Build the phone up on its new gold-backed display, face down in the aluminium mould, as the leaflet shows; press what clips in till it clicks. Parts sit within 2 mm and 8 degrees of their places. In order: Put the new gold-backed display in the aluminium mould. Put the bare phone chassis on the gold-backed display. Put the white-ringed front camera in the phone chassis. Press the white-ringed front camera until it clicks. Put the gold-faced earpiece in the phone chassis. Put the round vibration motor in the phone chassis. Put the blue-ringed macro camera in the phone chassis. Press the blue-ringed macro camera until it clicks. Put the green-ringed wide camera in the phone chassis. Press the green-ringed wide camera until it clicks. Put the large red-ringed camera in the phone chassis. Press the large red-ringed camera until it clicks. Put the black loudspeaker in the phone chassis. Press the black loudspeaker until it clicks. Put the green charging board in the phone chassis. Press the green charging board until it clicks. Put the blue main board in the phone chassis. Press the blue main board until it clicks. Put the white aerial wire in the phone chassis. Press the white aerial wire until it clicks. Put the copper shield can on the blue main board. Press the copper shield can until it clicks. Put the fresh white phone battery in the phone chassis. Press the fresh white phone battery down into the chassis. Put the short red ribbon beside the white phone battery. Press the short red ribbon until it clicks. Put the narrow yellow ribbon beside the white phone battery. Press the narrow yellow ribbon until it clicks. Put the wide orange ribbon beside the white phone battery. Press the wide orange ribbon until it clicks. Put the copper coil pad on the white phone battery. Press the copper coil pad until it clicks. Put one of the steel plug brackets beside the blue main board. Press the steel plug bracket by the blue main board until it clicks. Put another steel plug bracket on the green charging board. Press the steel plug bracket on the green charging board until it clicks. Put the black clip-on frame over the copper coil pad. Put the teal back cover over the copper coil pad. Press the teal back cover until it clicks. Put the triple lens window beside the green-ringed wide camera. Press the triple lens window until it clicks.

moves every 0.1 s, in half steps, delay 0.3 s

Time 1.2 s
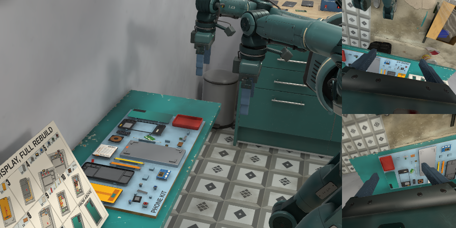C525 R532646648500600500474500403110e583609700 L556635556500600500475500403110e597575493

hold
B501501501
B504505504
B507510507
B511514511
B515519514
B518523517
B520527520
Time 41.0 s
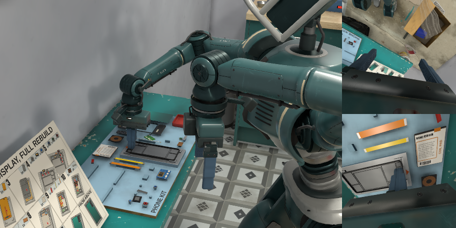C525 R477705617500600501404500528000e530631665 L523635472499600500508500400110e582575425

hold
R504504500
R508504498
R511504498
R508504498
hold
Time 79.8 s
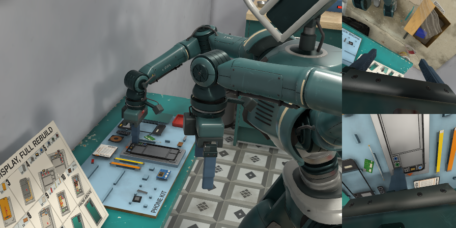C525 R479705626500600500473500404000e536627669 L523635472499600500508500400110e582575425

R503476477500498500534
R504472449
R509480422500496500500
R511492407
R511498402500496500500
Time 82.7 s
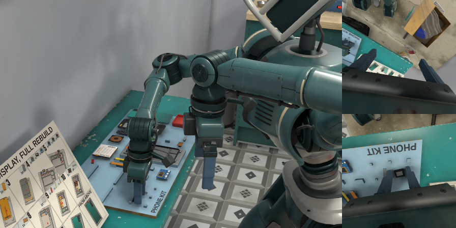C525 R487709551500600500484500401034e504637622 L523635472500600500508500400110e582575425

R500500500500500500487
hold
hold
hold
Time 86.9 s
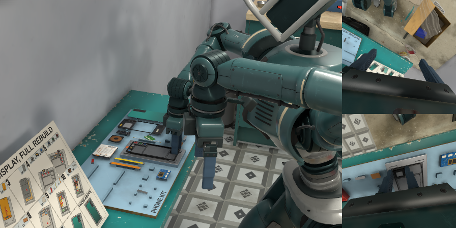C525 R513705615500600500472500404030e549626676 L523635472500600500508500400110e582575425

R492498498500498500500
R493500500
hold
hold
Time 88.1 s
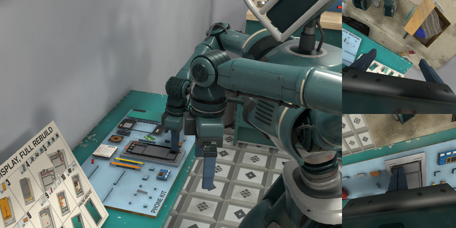C525 R512704615500600500473500404000e548626676 L523635472500600500508500400110e582575425

R500506500
R500508500
R500508500
R500508500
hold
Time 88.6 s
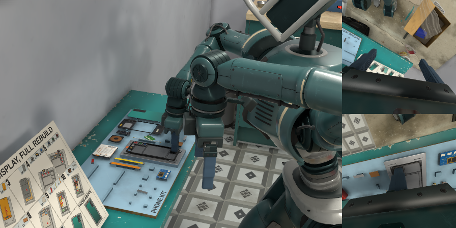C525 R512705615500600500473500404000e548626676 L523635472500600500508500400110e582575425

R500506500500500500500
hold
R500504500
R497492507500502500500
R489480516500508500540
R472478536500518500540
R460484553500526500540
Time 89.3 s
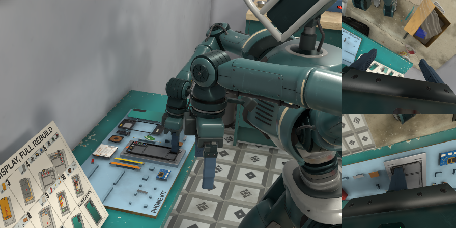C525 R512705615500600500473500404000e548626676 L523635472499600500508500400110e582575425

R451492562500530500540
R449498566500532500500
R451502565500532500500
R451504562500532500500
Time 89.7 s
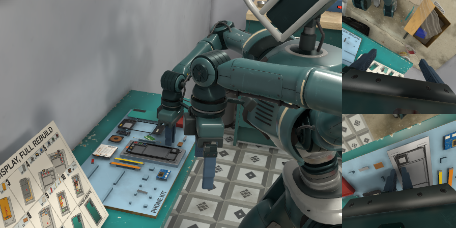C525 R507701622500600500461500408019e552624677 L523635472500600500508500400110e582575425

R459508555500532500500
R468510543500530500500e492498498
R479514527501526502500e489494497
R488516514503520501500e491500496
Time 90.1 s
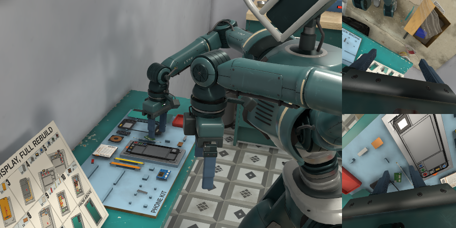C525 R496702637500600500439500420050e554623678 L523635472499600500508500400110e582575425

R495510508
R499504503500502500500
hold
hold
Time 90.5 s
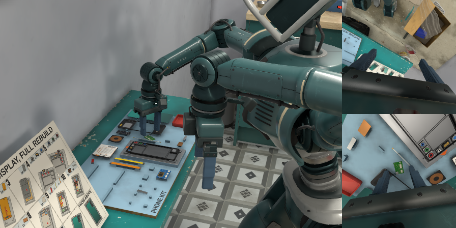C525 R490704643500600501425500434050e552623677 L523635472499600500508500400110e582575425

R512506500500502500460
R522514501500502500460
R516510500500500500460
R506504499500500500460
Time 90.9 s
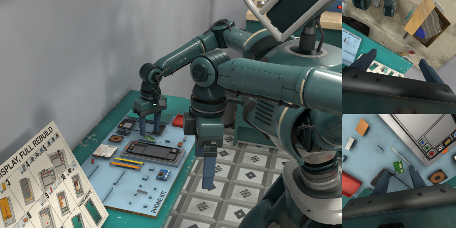C525 R490705644500600500424500435050e552623677 L523635472500600500508500400110e582575425

R500510500
R500518500
R500516500
R502510499
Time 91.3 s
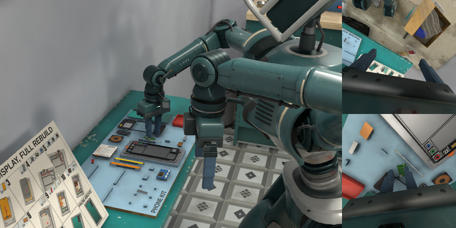C525 R493707644500600501423500436022e553623678 L523635472500600500508500400110e582575425

R506504499
R515504498
R520504497
R521504499
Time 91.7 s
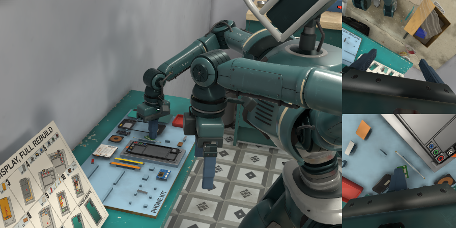C525 R493710644500600501423500436000e553624678 L523635472499600500508500400110e582575425

R521504499
R521504499
R521504499
R521504499
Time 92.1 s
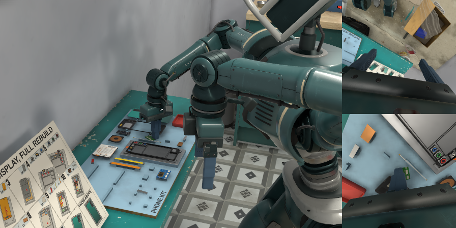C525 R496709643500600501423500436000e555624678 L523635472500600500508500400110e582575425

R521504499
R518504499
R512504500
R507502500
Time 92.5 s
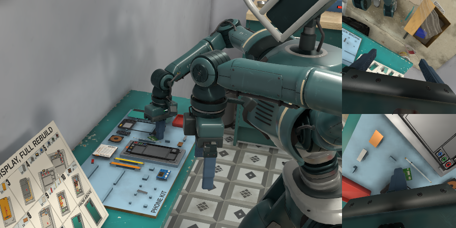C525 R500710643499600501423500436000e558623679 L523635472500600500508500400110e582575425

R504492500
R500480500500500500532
R484476500
R474480499
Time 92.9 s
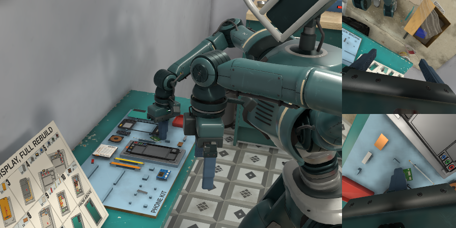C525 R503709643500600501423500436000e560623680 L523635472500600500508500400110e582575425

R479488501
R493496500500498500500
hold
R500500500
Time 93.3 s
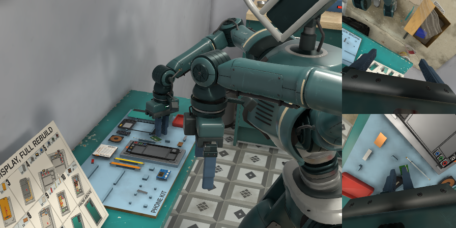C525 R499705643500600501423500436025e558622679 L523635472500600500508500400110e582575425

hold
R500494500
R500488500500506500500
R500490500500538500500
R500498500500570500500
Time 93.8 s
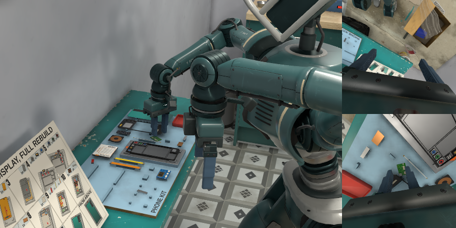C525 R499705643500600501424500435032e558622679 L523635472500600500508500400110e582575425

R500500500500584500500
R500500500500586500500
R500500500500586500500
R500500500498586501500
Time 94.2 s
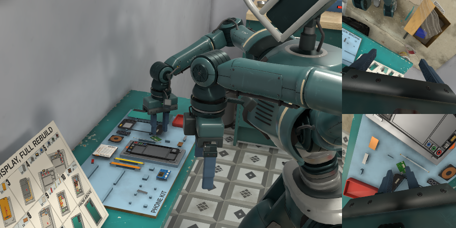C525 R499703643500600501409500459032e559622679 L523635472500600500508500400110e582575425

R500500500498586501500
R500500500502580499500
R500500500512554493500
R498500501521524485511e449502486
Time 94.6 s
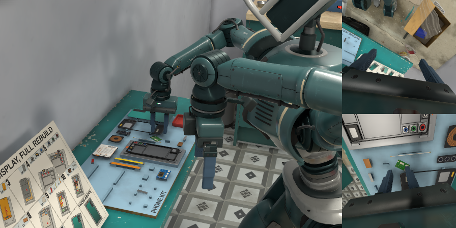C525 R499703643500600501403499524032e559622679 L523635472500600500508500400110e582575425

R497498502525510480500
R497496502527508479500
R498500501527508479500
R494500501525508480500
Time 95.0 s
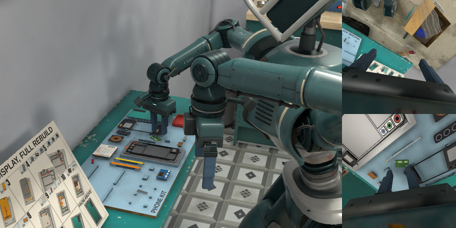C525 R498703643508599511421500562041e550623677 L523635472500600500508500400110e582575425

R494500501524510478500
R496500500524510478500
R496502500524508478500
R496502500523508477500
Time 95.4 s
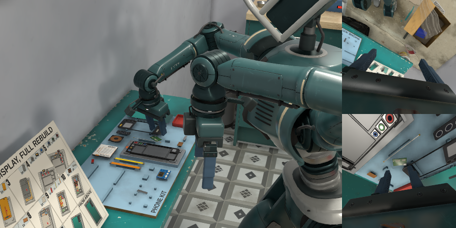C525 R498703643525592528426500567043e537626670 L523635472499600500508500400110e582575425

R496500500523508477500
R497502499521508478500
R499502498516508481500e459500459
R499502498512506486500
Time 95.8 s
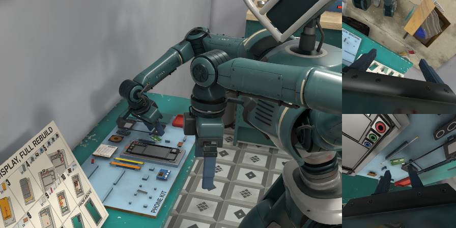C525 R497703644541582540430500571043e528628664 L523635472499600500508500400110e582575425

hold
R501500502502500499500e495494496
hold
hold
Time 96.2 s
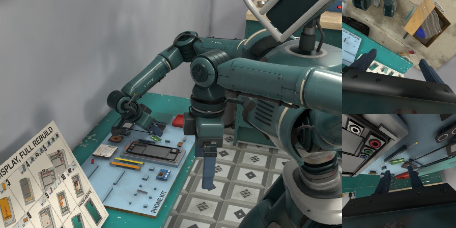C525 R496703643555569548434500575043e520629655 L523635472500600500508500400110e582575425

R500502500494498506460
R503502501486494516460
R504502500480492521462
R504502500477492523500
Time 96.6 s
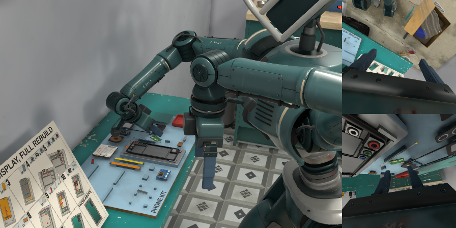C525 R496703643555568548434500576043e519629655 L523635472500600500508500400110e582575425

R503502501477492523500
R504502500477492523500
R504502500475492525500
R504502500474492523500
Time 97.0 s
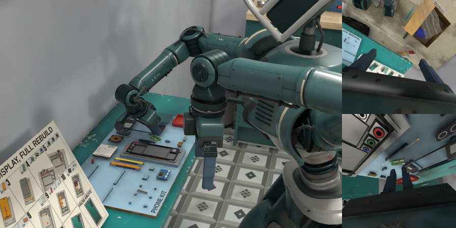C525 R497704643542581541430500572011e527626663 L523635472500600500508500400110e582575425

R504502500474492523500
R504502500474492523500
R504502500473492521500
R503502501475492520500
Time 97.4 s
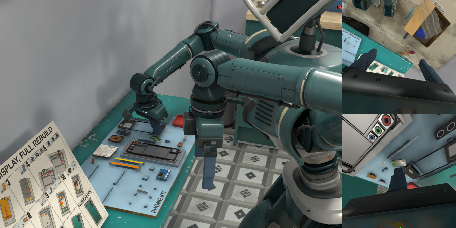C525 R498704643524594526426500567000e539624672 L523635472500600500508500400110e582575425

R503502501480492517500
R502500499484488512500
R502500499490460506500
R500500500496430500500
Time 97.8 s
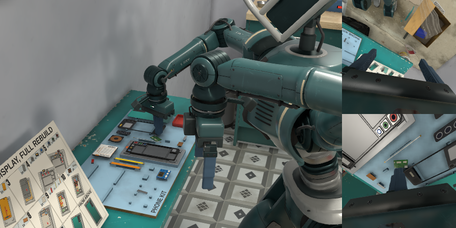C525 R499704643506599508422500562000e553622678 L523635472500600500508500400110e582575425

R500500500499416498500
R500500500500412500500
R500500500500412500500
R500500500500412500500
